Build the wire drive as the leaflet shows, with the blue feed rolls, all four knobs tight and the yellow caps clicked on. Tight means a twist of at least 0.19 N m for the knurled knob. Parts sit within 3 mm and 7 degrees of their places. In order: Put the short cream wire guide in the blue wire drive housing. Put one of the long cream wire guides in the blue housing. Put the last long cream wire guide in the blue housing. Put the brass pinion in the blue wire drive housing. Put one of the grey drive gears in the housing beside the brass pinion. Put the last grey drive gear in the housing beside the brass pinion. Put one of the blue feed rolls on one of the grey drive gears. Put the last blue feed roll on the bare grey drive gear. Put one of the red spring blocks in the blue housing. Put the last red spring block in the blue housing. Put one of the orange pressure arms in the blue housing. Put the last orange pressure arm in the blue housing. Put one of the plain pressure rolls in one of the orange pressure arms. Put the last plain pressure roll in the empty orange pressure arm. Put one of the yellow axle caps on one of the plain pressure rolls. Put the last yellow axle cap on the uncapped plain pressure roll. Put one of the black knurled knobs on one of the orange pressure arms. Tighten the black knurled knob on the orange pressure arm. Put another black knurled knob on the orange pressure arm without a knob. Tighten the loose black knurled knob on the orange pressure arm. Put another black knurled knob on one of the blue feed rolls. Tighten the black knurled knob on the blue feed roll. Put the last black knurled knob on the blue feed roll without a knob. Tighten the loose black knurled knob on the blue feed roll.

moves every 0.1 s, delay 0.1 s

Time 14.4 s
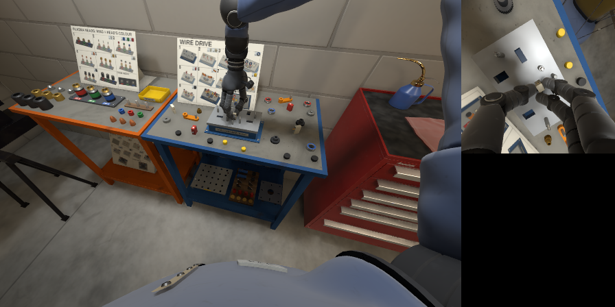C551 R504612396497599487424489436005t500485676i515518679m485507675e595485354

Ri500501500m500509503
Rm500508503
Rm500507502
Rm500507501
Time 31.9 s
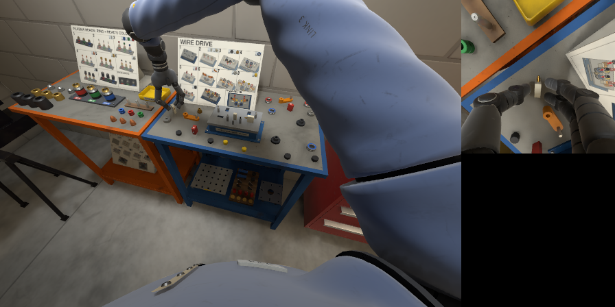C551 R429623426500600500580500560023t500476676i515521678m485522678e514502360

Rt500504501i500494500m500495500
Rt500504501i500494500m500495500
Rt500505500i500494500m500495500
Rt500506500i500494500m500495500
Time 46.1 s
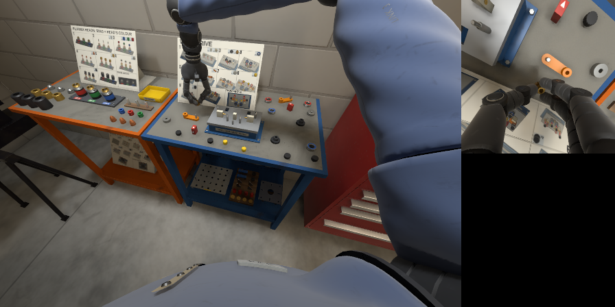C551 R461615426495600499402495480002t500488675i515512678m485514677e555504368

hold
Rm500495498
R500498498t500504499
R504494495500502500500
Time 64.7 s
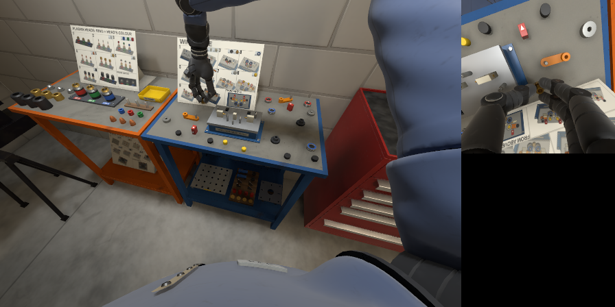C551 R472605414495600505421493561003t500485676i515510678m485512678e572493363

R543492459500501501500t500507497i500494498e554495486
R543498459500502500500m500493497e552497485
R541498461500502500500e549499484
R535500466e542503486
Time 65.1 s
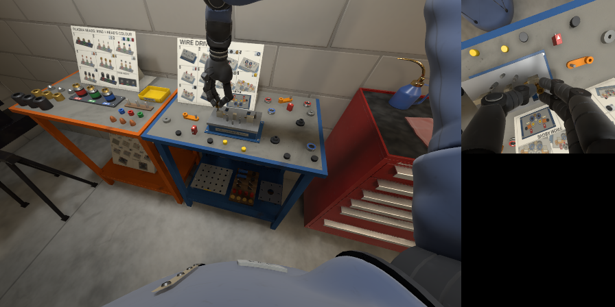C551 R488600400493600507422490562002t500486676i515510678m485512678e596490356

R528502472499501500500e533505489
R518508481e523507494
R509514488499500500500t500505499e514509499
R503514494t500504499i500495498m500494498
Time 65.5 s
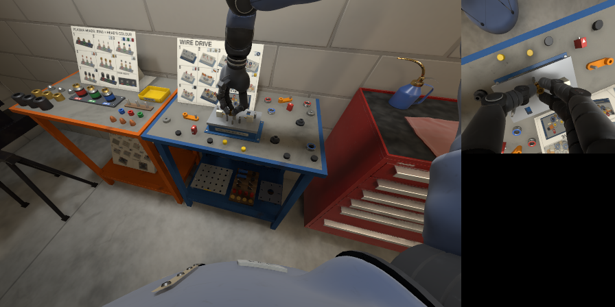C551 R502602386493599508423489563002t500486676i515510678m485512678e610491351

R500508497i500496498
R499503497m500495498
hold
hold
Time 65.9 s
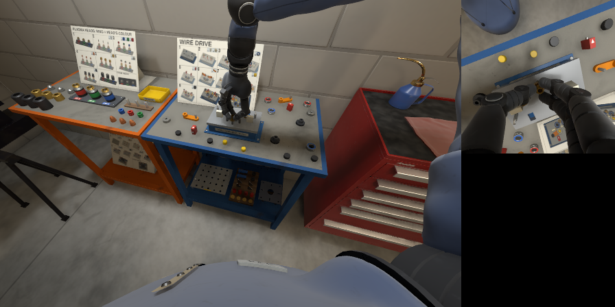C551 R503606385493599507423490563003t500486676i515510678m485512678e611493352

hold
R499500499
hold
R498501499
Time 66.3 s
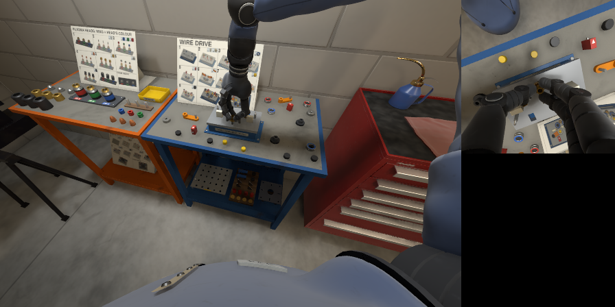C551 R503606385493599507423490563003t500486676i515510678m485512678e611493352

R499501499
R499502498
R500502498
R500504498
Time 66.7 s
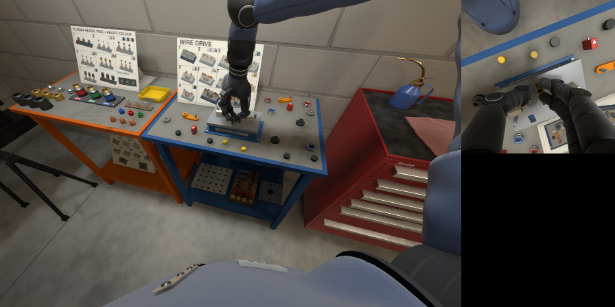C551 R503607384493599507423490563003t500486676i515511678m485512678e611493352

R500505499t500506497
R500506499i500494498m500493497
R499507499t500507497m500492497
R499506499
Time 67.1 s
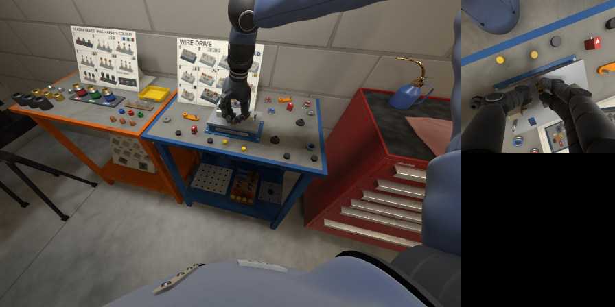C551 R503610384493599507423490563002t500487675i515511678m485513678e611495353

R499504499
R500502499t500504499i500496498m500494498
Ri500495498
Rt500506498i500494498m500493497
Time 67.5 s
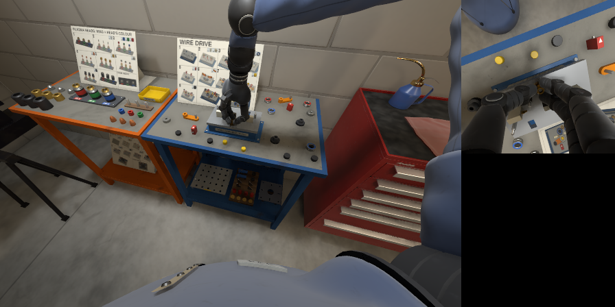C551 R503612385492599507423490563003t500486676i515511678m485513678e611496354

R499500499t500507497m500492497
hold
Rt500504498i500496498m500495498
Rt500499500i500502499m500501499
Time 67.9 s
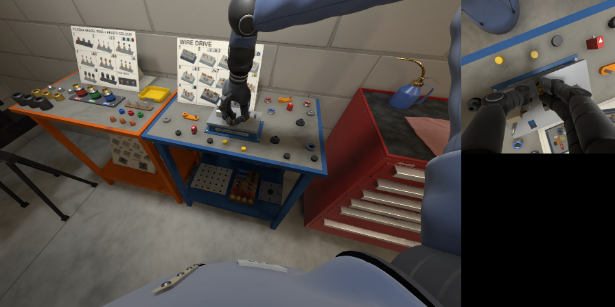C551 R503612385492599507423490563002t500487676i515511678m485512678e611497354

Rt500495501i500505500m500504500
Rt500495501i500506500m500505500
Rt500495501i500506501
Rt500498500i500503500m500504500
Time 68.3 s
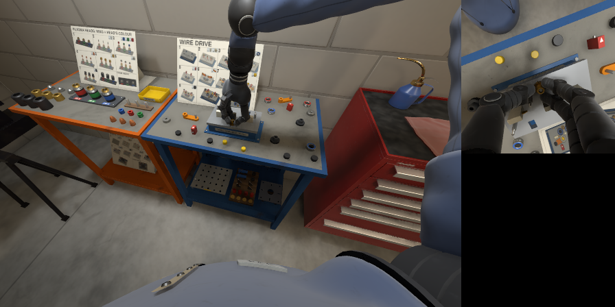C551 R503612385493599507423490563009t500483676i515515678m485515678e611497354

Ri500501500m500504500
Ri500499500
Rm500503501
hold
R499498499m500502501
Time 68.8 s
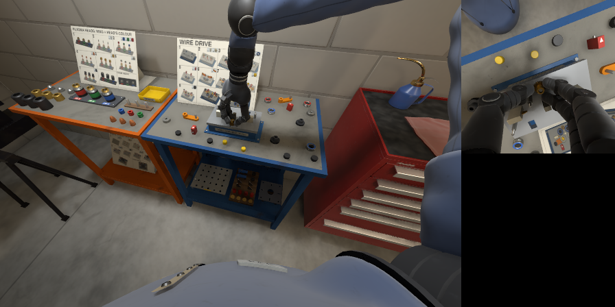C551 R503612385493599507423490563014t500481676i515517678m485518677e611497354

R499494499
R498488499
R498479498m500499500e500488494
R500474498m500498500
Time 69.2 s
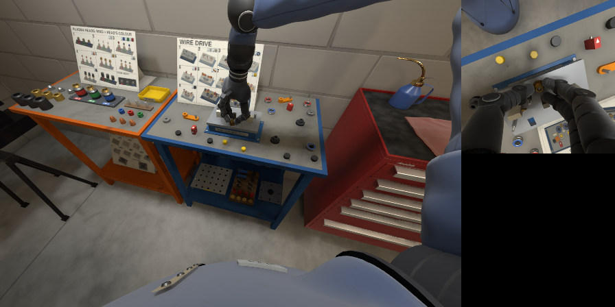C551 R503609384493599507423490563014t500481676i515517678m485519678e611496353

R507478499500498499500
R516488502500494499500t500495500i500505500m500503500
R530496507500487499500t500491500i500510500m500509500
R544500511499482499500i500509500e537507484
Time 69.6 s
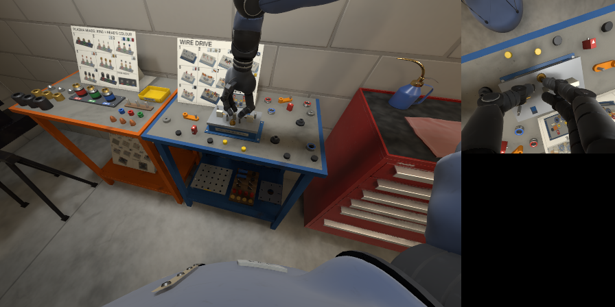C551 R508602385493600507419490558017t500479676i515519678m485519678e614491350

R556501514499478499500e543506478
R562501514499475499500e544506475
R564499513500474499500e542506473
R563497512500474499500e538505474
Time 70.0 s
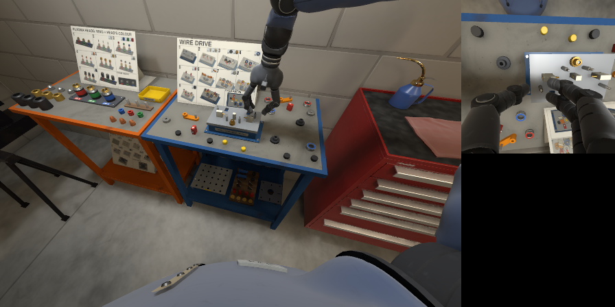C551 R532603391492600503404491528031t500472676i515526678m485527678e631493340

R563497513500474498500e533505476
R563498515500474497500e527503478
R561502515500474498500e523505481
R559505515500474498500e521506483
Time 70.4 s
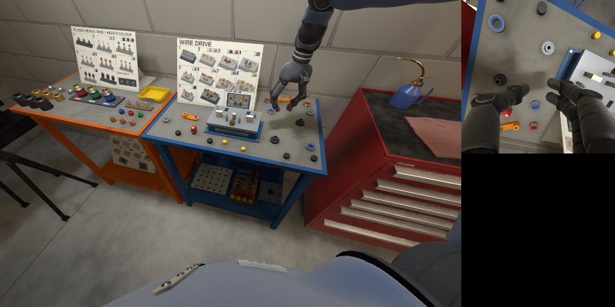C551 R559603397492600500401492490032t500472676i515526678m485527678e645495329

R553515512501476497500e517510489
R545524509501480497500e513512493
R531528507501486498500
R519527506501491499500
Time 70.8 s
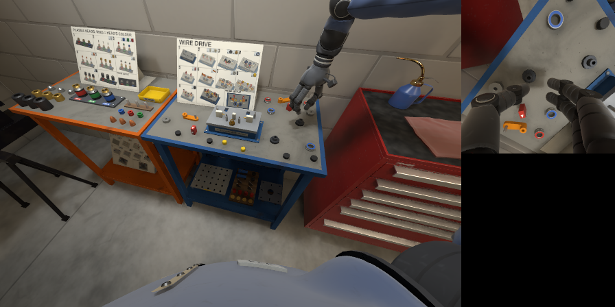C551 R579609402494600498408494461032t500472676i515526678m485527678e653498323

R508519502
R501511500
R498503499
R498500498500500499500
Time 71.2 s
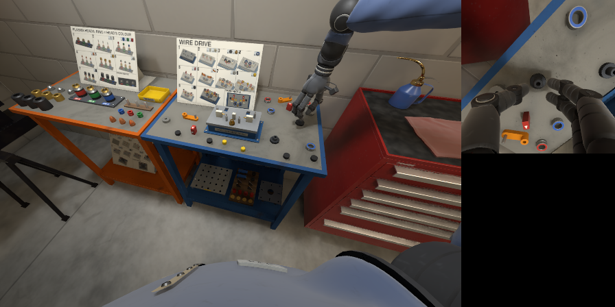C551 R584618403495600498411494454032t500472676i515526678m485527678e655503324

hold
R499499499
Rt500504500i500496500m500495500
R500501499i500495500m500494500
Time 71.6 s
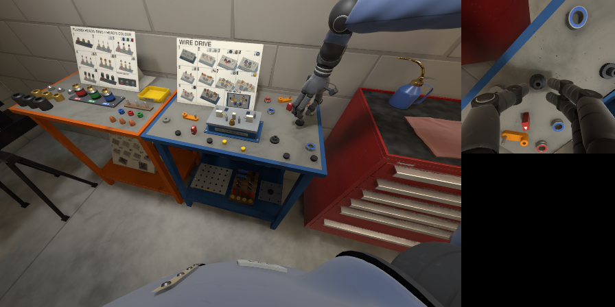C551 R584618403495600498411495454032t500472676i515526678m485527678e655503324

R500504499t500504500i500495500
R500506499t500504500i500495500m500495500
R500507499t500504500i500496500
R500507499t500502499i500498499m500497499
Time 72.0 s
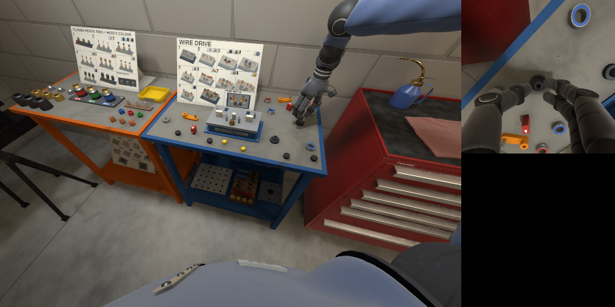C551 R584621403495600498411495454020t500478676i515520678m485520678e655504325

R500507499t500502500i500498500m500499500
R500506499t500502499i500498499m500497499
R499506499t500506499i500495499m500494499
R498504499t500500501i500500501m500500501e500503502
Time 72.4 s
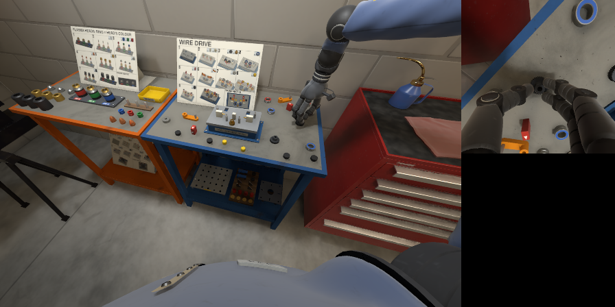C551 R585624404495600498411495454015t500480676i515518678m485518678e655506325

R498503499t500501500i500499500m500499500e500501501
R499502499t500498501i500502501m500503500
hold
R499501498
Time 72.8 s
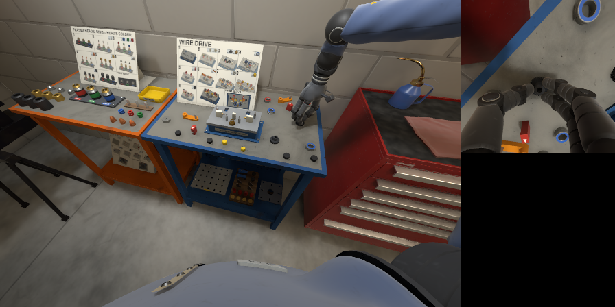C551 R585626404495600498411495454014t500480676i515517678m485518678e655506326

R499501498t500504500i500497500m500497500
Rt500505500i500496500
Rt500501500m500496501
Rt500500499i500501500m500496500
Rt500504498i500499499m500499499
Rt500509497i500496498m500497498
Rt500512496i500493498m500495498
Ri500493498m500494498
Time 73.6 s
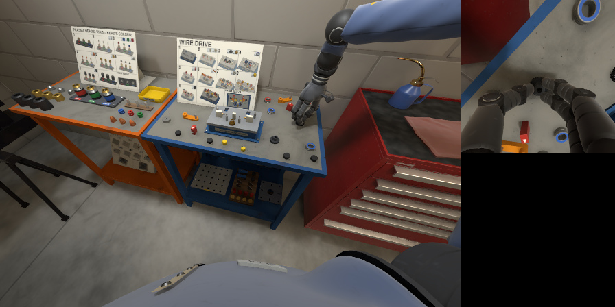C551 R585626404495600498411495454011t500482676i515516677m485515677e655506326

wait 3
R499499498
R499495498
R499489499
R499481500
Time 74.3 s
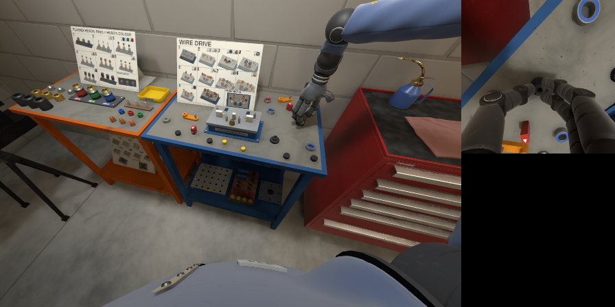C551 R585625403495600498411495454010t500483676i515516678m485515677e655506326

R499476499
R500473499
R499478499e499491496
R499485500e498493498
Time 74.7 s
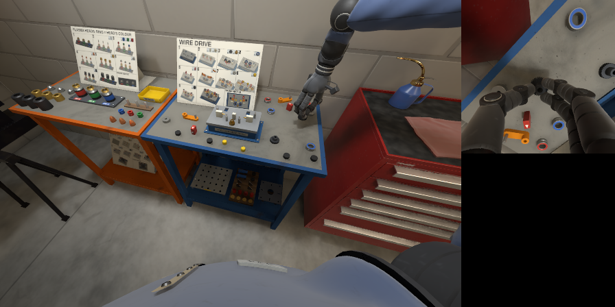C551 R585616404495600498411495454009t500483676i515516678m485515677e655503324

R499492500
hold
hold
R493494497500497500500
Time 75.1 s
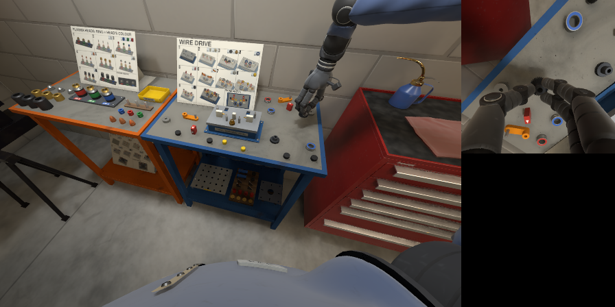C551 R585613404495600498411495454009t500483676i515516678m485515677e654500323

R484487495500493500500
R469476493500488500500
R456468492500483500500e477478511
R445467491500479500500e470475515
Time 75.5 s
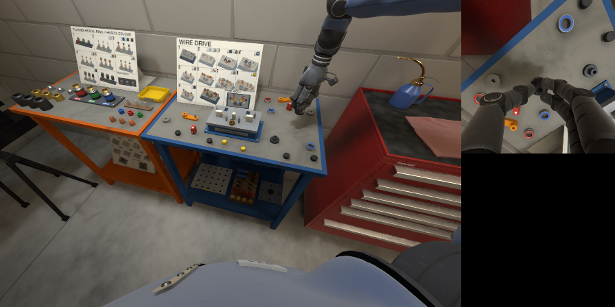C551 R578609402495600497416495446009t500483676i515516678m485515677e651497324

R439471488500477500500e466477518
R438483486499475500500e464482520
R440492486499475501500e464486520
R442497487499475501500e464490521
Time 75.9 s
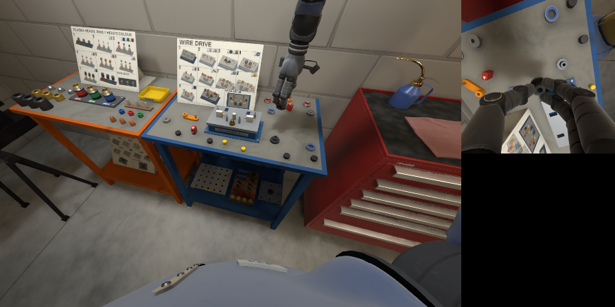C551 R551598397497600496442495418009t500483676i515516678m485515677e637486332

R443498487499475501500e463491521
R443499486500475501500e461492520
R444499486500476501500i500492497m500494498e460492518
R449498487500479501500
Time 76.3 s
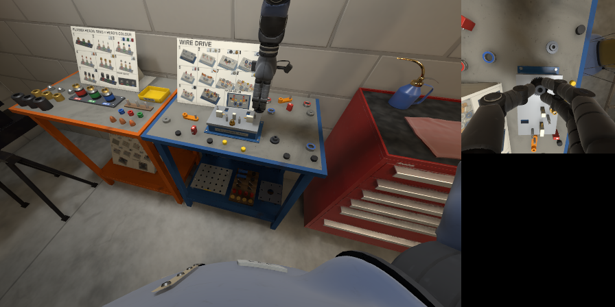C551 R528598392499600494476494403009t500483676i515516678m485515677e620481340

R458499490500483500500
R471501493500489501500
R482503496499493501500
R492506497
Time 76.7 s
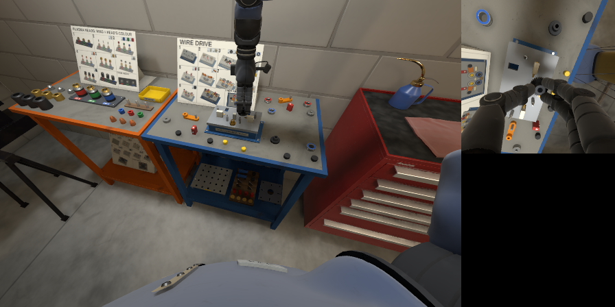C551 R512598389500600494497494400009t500483676i515516678m485515677e606478346

R497507498
R499504499
R499500499
hold
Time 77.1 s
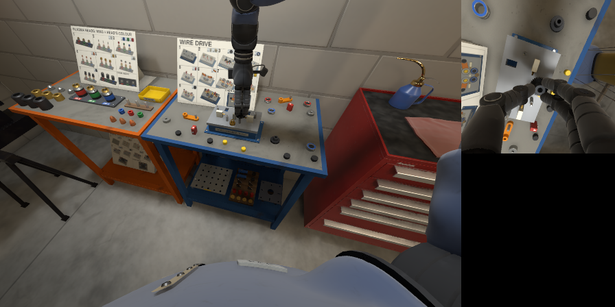C551 R511601388500600493499493400009t500483676i515516678m485515677e604480347

R499498498501500500500
hold
hold
R498500499
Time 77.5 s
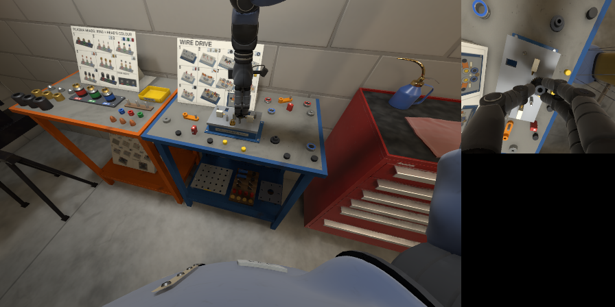C551 R511601388500600494499494400009t500483676i515516678m485515677e605480347

R497501499
R497502499
R498502499
R499503499
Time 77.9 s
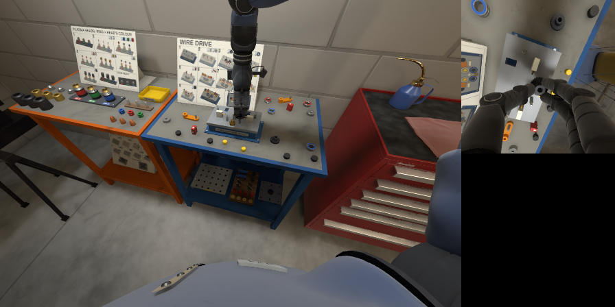C551 R510602388500600494499494400009t500483676i515516678m485515677e604481348

R499503500
R499504500e498502502
R499503499
R499502499
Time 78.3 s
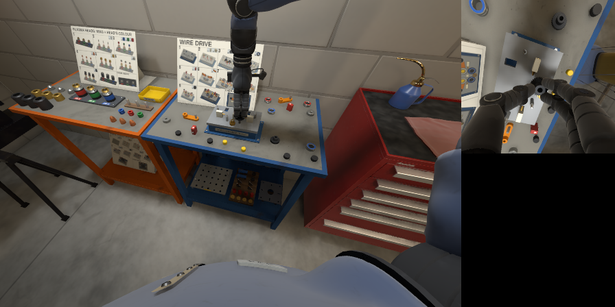C551 R510604388500600494499494400009t500483676i515516678m485515677e604481349

R499501499
R499501499
R499502499
R498504499
